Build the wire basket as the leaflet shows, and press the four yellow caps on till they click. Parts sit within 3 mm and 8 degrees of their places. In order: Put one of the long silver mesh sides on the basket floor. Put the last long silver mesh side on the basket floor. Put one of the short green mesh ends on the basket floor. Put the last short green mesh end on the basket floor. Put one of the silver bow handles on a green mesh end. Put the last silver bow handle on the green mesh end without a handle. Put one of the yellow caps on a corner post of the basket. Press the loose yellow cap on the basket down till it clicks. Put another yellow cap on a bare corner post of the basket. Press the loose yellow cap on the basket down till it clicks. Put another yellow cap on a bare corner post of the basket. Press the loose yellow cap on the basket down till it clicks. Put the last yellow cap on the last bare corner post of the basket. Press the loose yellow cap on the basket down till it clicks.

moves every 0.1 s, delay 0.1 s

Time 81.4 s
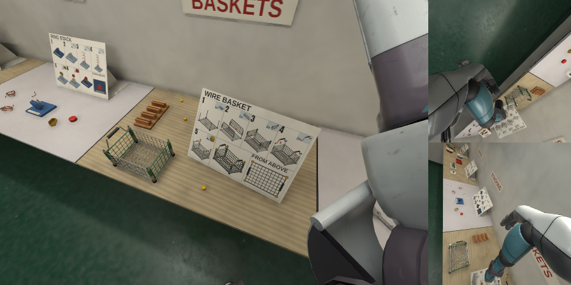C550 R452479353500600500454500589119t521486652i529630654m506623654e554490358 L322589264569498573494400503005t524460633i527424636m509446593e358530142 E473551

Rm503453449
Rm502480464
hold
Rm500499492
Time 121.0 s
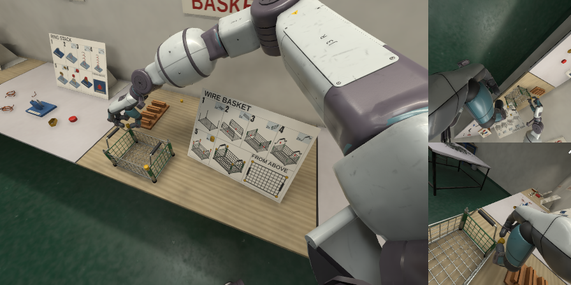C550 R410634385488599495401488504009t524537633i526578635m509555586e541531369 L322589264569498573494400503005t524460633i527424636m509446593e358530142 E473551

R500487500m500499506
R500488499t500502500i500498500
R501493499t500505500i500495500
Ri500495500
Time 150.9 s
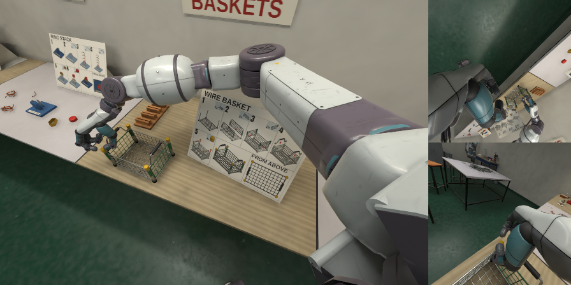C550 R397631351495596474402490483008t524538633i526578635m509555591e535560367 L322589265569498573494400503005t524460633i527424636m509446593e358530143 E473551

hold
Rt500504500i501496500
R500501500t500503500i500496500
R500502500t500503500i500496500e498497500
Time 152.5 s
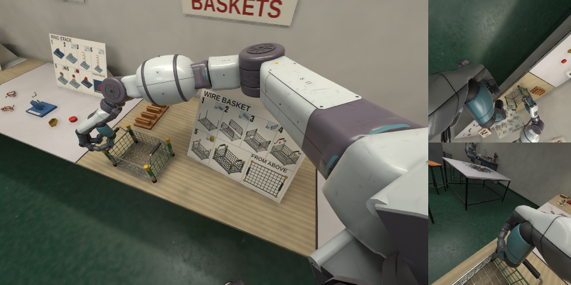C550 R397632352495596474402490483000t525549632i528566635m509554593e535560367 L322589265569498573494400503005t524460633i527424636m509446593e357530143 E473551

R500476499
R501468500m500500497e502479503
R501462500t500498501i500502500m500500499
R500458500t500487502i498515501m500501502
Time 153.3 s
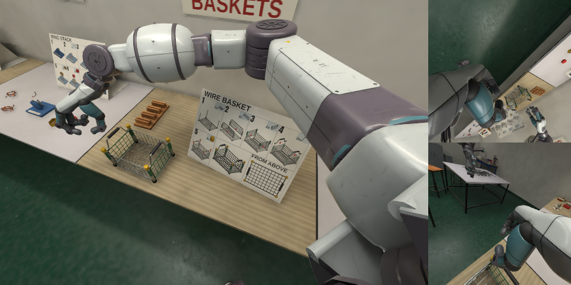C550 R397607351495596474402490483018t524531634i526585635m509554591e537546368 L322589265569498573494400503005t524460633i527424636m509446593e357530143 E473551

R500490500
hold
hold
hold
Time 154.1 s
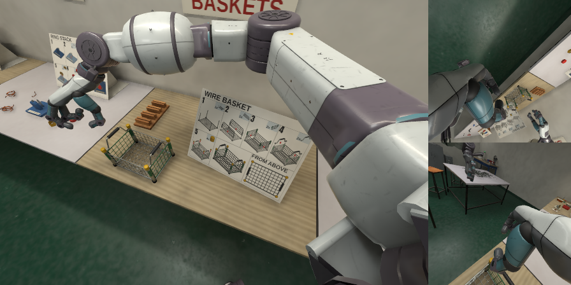C550 R397601351495596474402491483027t524525633i525591635m509555593e537544369 L322589264569498573494400503005t524460633i527424636m509446593e358530143 E473551

hold
hold
hold
hold
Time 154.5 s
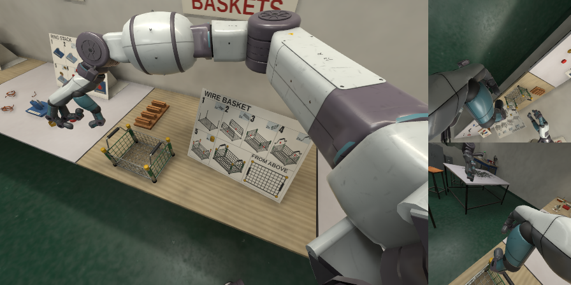C550 R397601351495596474402491483027t524525633i525591635m509555593e537544369 L322589264569498573494400503005t524460633i527424636m509446593e358530143 E473551

done
